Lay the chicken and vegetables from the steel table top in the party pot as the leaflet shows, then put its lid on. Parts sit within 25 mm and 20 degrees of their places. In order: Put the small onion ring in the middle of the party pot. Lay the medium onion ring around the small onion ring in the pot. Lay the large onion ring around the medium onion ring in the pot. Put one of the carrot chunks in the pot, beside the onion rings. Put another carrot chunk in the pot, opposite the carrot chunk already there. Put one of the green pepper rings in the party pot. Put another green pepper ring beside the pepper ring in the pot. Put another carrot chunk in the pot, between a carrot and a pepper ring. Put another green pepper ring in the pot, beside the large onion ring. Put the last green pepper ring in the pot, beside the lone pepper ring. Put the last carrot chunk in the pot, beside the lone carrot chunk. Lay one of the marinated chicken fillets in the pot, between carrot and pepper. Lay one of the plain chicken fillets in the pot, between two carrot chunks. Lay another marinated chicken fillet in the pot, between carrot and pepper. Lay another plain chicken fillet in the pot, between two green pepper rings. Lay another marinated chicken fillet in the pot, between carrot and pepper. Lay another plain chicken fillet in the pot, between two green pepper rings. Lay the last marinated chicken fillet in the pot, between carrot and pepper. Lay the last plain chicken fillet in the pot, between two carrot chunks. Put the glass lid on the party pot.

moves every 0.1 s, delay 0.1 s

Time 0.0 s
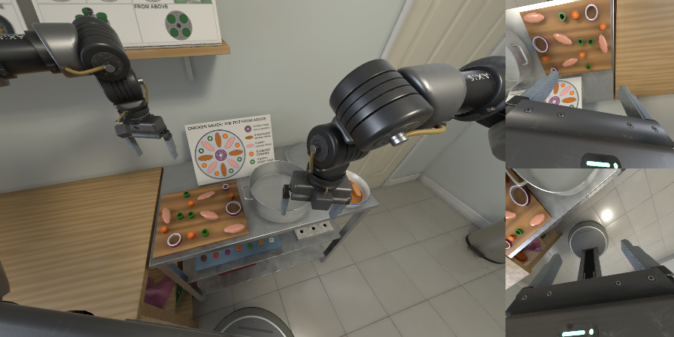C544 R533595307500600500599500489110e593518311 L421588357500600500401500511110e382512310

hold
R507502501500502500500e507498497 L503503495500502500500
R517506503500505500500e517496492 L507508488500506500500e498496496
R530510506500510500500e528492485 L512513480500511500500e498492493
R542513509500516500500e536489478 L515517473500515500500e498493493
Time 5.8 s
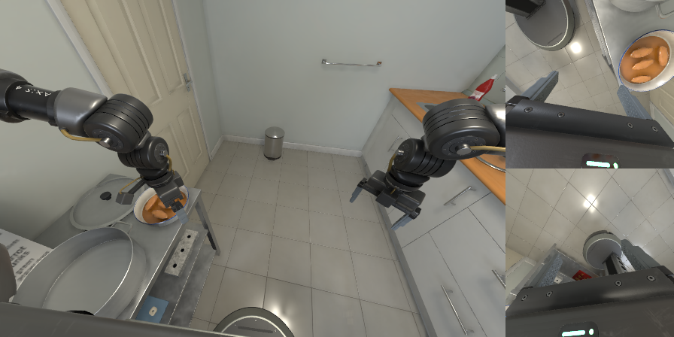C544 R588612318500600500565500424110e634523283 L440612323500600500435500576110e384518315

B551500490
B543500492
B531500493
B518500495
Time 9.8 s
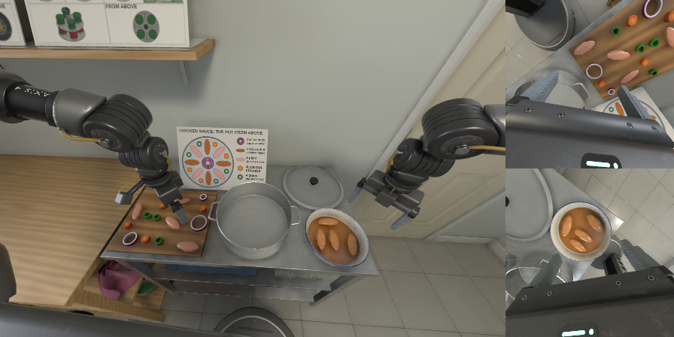C544 R588612318500600500566500425110e634523284 L439612323500600500435501576110e384518315

R501500498 L501499500 B501500507
hold
R501500500
hold
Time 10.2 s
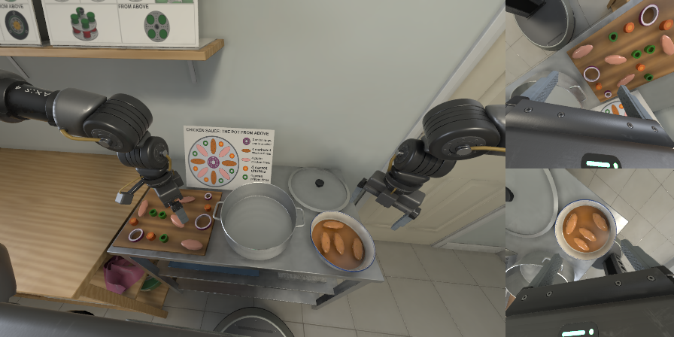C544 R588612318500600500566500425110e634523283 L440612323500600500435500576110e384518315

L500500500
hold
hold
R500500500500503500500 L501507509500501500460
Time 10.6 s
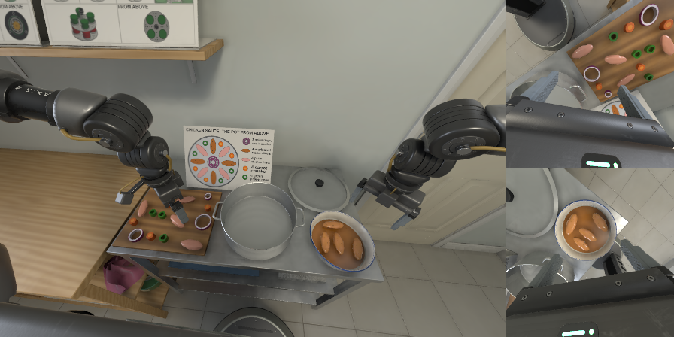C544 R588612318500600500566500425110e634523283 L440612323500600500435500576110e384518315

R500500500500508500500 L503515520500502500460
R500500500500512500500 L504523532500503500460
R500500500500515500500 L503528540500504500460
R500500500500518500500 L503533543500505500460e516522517
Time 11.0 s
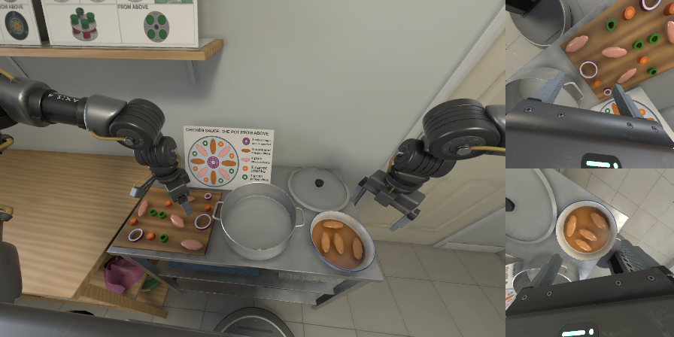C544 R588612318500600500555500417110e634523284 L441620333500600499437501578081e387523319

R499499500500518500500 L504535542501505500500e519522517
R499499500500518500500 L506535543501505500500e522525518
R500499500500518500500 L507535543501505500500e526525518
R500500500500518500500 L507535543501505500500
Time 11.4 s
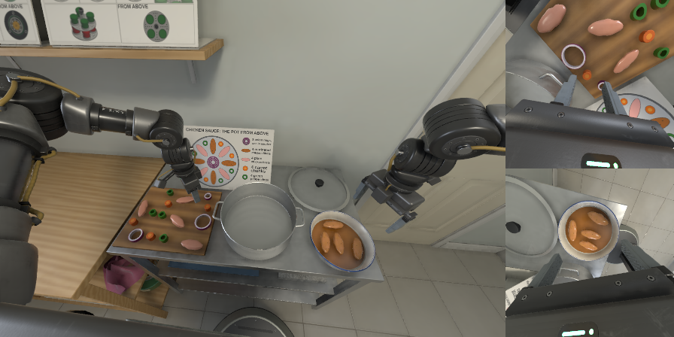C544 R588612318500600500531500405110e634523284 L443634352500600499443501582049e395533326

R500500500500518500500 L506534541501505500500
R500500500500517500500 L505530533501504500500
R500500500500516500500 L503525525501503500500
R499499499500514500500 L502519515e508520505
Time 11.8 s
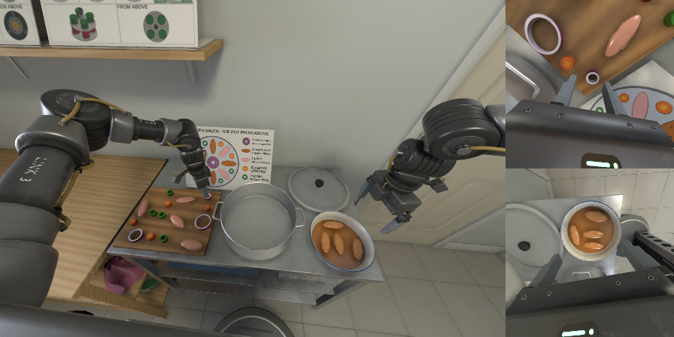C544 R588612318500600500505500400110e634524283 L445648367500600499449501586049e406544332

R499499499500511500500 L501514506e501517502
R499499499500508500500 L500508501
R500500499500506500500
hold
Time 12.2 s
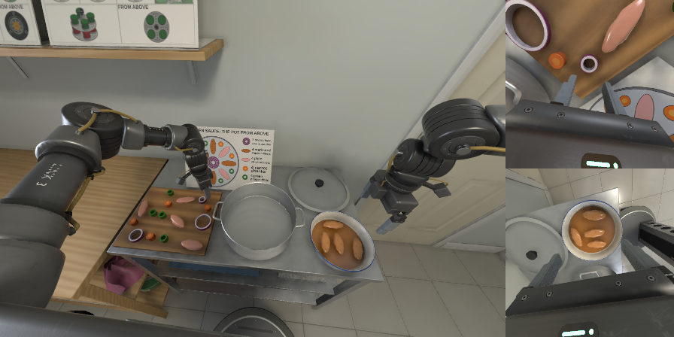C544 R588612318500600500489500401110e634524284 L446654370500600499449501586049e409551333

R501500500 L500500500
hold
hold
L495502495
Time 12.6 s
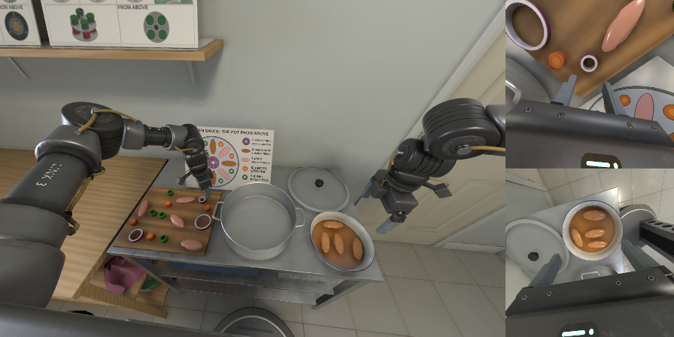C544 R588612318500600500488500401110e634524284 L446654370500600500449500586049e409551334

L490504489
L487505487
L489506488
L494511492
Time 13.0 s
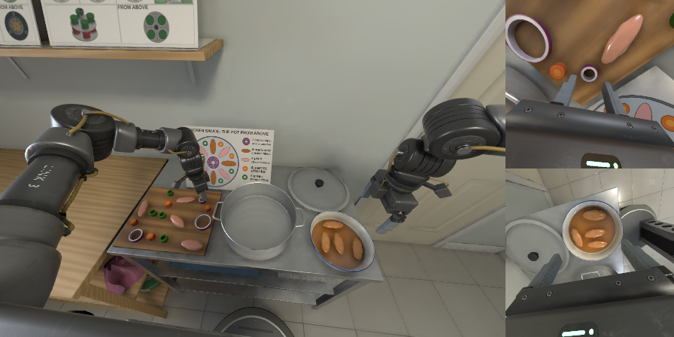C544 R588612318500600500488500401110e634524284 L442655366500600500449500586049e405551332

L499515497
L501513499
L501508500500500500479
L500504500
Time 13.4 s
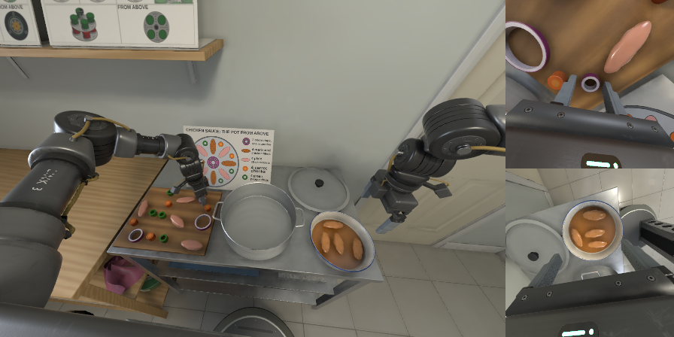C544 R588612318500600500488500401110e634524283 L441661364500600499449500586049e403555332

L500502500
hold
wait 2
L500499499500500500494
L501488499
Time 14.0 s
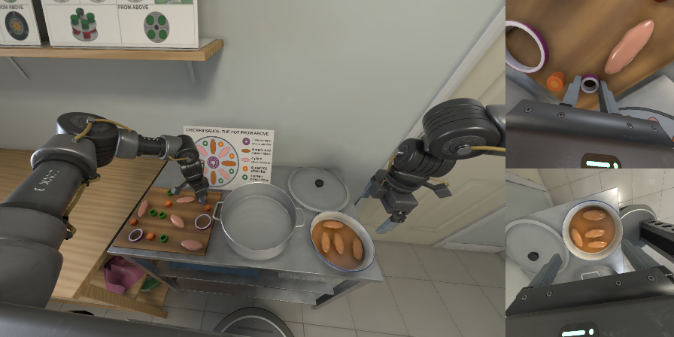C544 R588612318500600500488500401110e634524284 L441661365500600500449500586032e404555332

L504475498
L515464494e501474500
L526461489e507471501
Re500497499 L537461486
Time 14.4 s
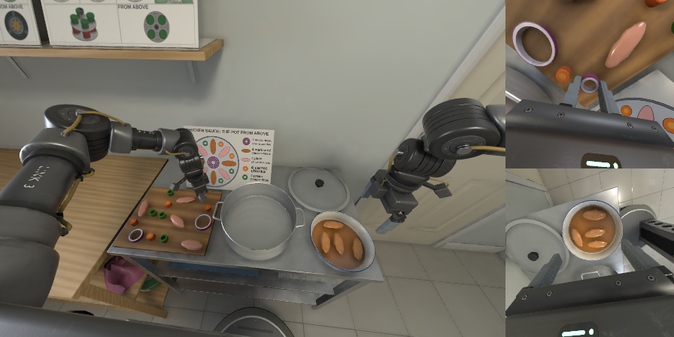C544 R588612318500600500488500401110e635524283 L444652363500600500449500586032e403549331

L543467484
L547475482
L549483481
L549492481
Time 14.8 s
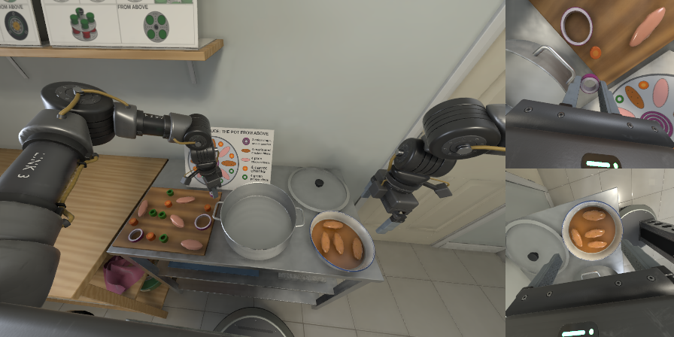C544 R588612318500600500488500401110e634523284 L461638357500600500449500586032e412540334

L549503480e539503506
L549514479500501499500e542509505
L548521479
L543527480
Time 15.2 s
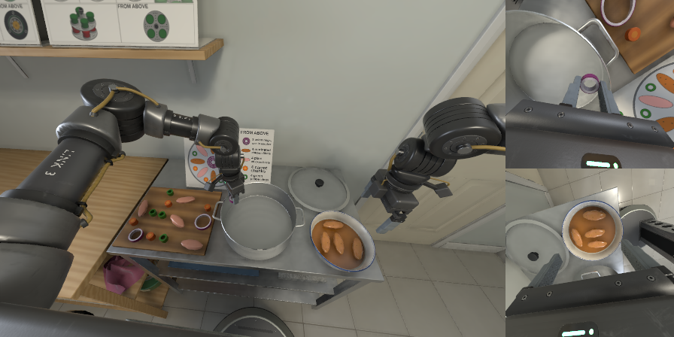C544 R588612318500600500488500401110e634523283 L482638348500600500450500586032e430541336

L538530481
L532529485
L526526488
L516520494
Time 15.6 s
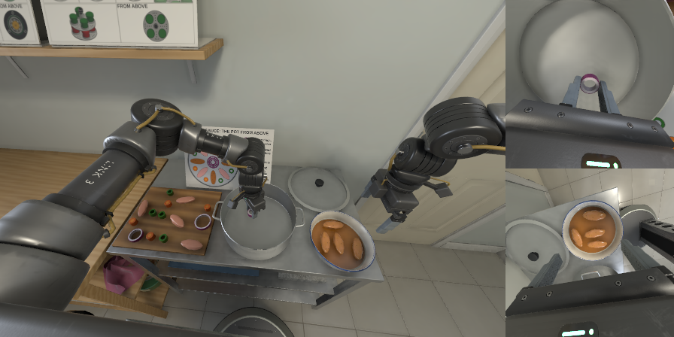C544 R588612318500600500488500401110e634523283 L499650340500600499450500587032e446551336

L508515498
L503508500
hold
hold
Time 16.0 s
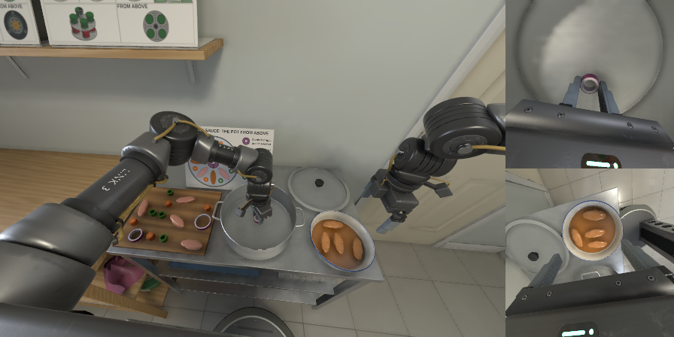C544 R588612318500600500488500401110e634523283 L504657338500600500450500587032e451557335

hold
L499504500
L498509500
L499512500
